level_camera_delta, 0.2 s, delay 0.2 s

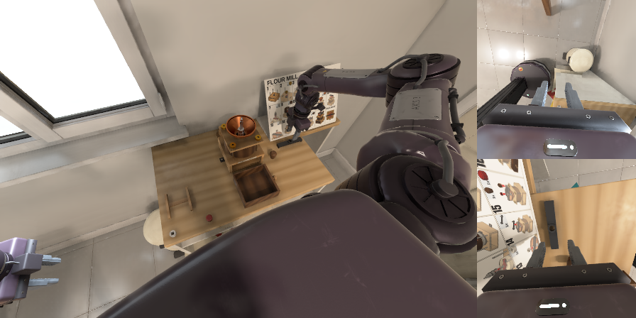R 256 615 557, 0 100 3, 32 3 -95, 44. L -453 501 6, 0 100 0, -39 -1 92, 35. Base. Head -33 56. Camera 713, 0 83 56, 100 0 0

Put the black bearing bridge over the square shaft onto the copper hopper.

R513529520497499499500 L500500500 B500500500
